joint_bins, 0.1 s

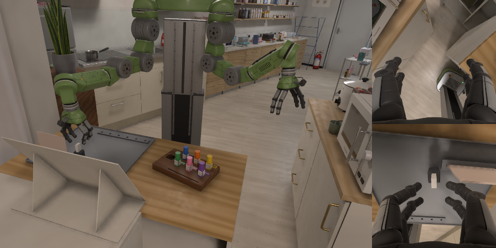R joints 25 16 63 16 135 124 -150, 536 -419 112, -10 2 -99, -15 -99 0, 48, tips 18 -32 147, 18 32 147, -18 32 146, -18 -32 147. L joints 45 -14 80 63 71 -160 142, 393 508 253, 15 15 -98, 46 -89 -7, 126, tips 18 74 147, 18 -74 147, -18 -74 147, -18 74 147. Torso joints 809. Base. Camera 1490 84 672, -90 -3 -43, -5 100 4

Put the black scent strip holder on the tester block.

128 130 126 128 128 127 128 98 128 128 128 128 128 128 128 128 128 128 128 128 127 129 128 128 127 128 128 255 128 128 128 128 128 128 128 128 128 128 128 128 128 128 128 128
